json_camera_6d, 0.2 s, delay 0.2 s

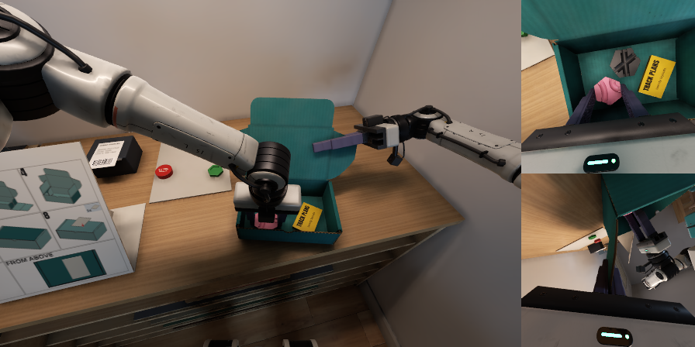R 146 -70 518, -97 20 12, -5 30 -95, 3. L 14 124 526, 1 52 85, 100 5 -4, 59. Base. Head 0 49. Camera 496, 0 -66 -75
{"right": {"position": [0.146, -0.070, 0.518], "rotation": [0.229, 0.931, 0.283, -0.054, 0.303, -0.952], "gripper": 0.003}, "left": {"position": [0.014, 0.124, 0.526], "rotation": [0.063, -0.853, 0.519, 0.998, 0.051, -0.038], "gripper": 0.059}, "base": [0.000, 0.000, 0.000], "head": [0.001, 0.849]}

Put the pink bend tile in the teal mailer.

{"right": {"position": [0.146, -0.070, 0.518], "rotation": [0.230, 0.931, 0.283, -0.055, 0.302, -0.952], "gripper": 0.000}, "left": {"position": [0.014, 0.124, 0.526], "rotation": [0.063, -0.853, 0.518, 0.998, 0.050, -0.039], "gripper": 0.071}, "base": [0.000, 0.000, 0.000], "head": [0.001, 0.849]}
